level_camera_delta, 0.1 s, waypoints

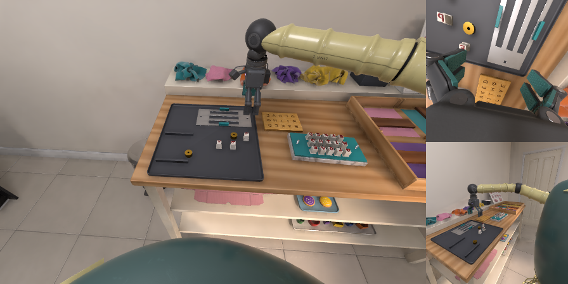R 136 415 583, 0 100 0, 8 0 100, 112. Camera 1353, 0 73 68, 100 0 0

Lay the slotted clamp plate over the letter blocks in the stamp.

R427518526501505500500
